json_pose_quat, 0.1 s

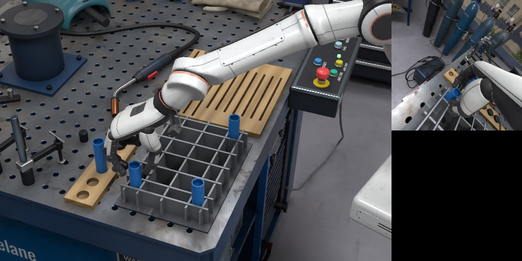R 622 475 106, 0 -1 -100, 86 51 -1, 39, tips 21 36 177, 33 97 178, 9 96 178, -14 58 91, -31 56 81. Base. Camera -189 1246 1129, 49 -60 -63, -78 -63 0
{"arm": {"position": [0.622, 0.475, 0.106], "rotation": [0.000, -0.497, -0.868, 0.004], "gripper": 0.039, "thumb": [0.021, 0.036, 0.177], "index": [0.033, 0.097, 0.178], "middle": [0.009, 0.096, 0.178], "ring": [-0.014, 0.058, 0.091], "little": [-0.031, 0.056, 0.081]}, "base": [0.000, 0.000, 0.000]}

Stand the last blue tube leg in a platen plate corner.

{"arm": {"position": [0.623, 0.476, 0.133], "rotation": [0.000, -0.496, -0.868, 0.005], "thumb": [0.022, 0.036, 0.177], "middle": [0.009, 0.097, 0.178], "ring": [-0.014, 0.058, 0.092], "little": [-0.030, 0.056, 0.083]}}
